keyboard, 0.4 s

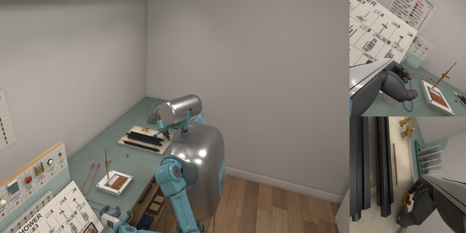R 15 1122 1798, 49 87 10, -20 0 98, 25, tips 17 20 106, 17 75 108, 6 44 74. L -257 1014 932, -4 26 96, 100 0 4, 31, tips 15 -23 125, 21 -70 125, 4 -70 125. Base. Camera 1125, 3 46 89, 100 -6 0

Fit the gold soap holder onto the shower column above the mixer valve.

R> x5 thumb 0 3 0 index 0 -5 0 L> x1
